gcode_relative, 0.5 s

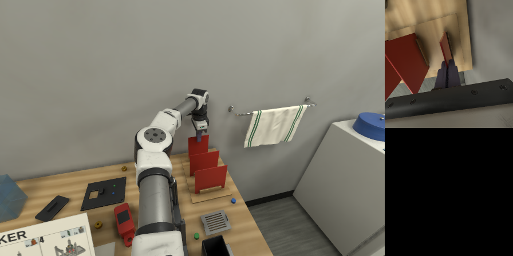R 899 -206 155, 0 -1 -100, 100 0 0, 2. Base. Camera 256 -21 679, 80 -19 -57, -23 -97 0

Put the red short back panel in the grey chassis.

G91 G1 X-0.1 Y0.0 Z17.8 A0.0 B0.0 C0.0 S0.0
